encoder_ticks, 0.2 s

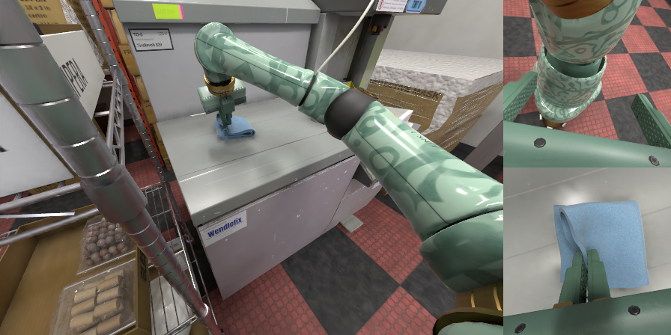R joints 118 28 -73 74 108 -125 -91, 741 -230 898, 38 -20 -90, -14 -98 15, 4. L joints 71 146 -75 136 -71 122 -173, 153 354 874, -38 -75 -53, -91 40 9, 110. Torso joints 87. Camera 271 -43 1123, 67 -39 -63, -51 -86 0
3395,2369,1214,2887,3271,630,1014,4,2852,3707,1195,3597,1241,3435,84,110,87

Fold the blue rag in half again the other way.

3388,2377,1215,2895,3265,635,1010,2,2852,3707,1195,3597,1241,3435,84,110,87
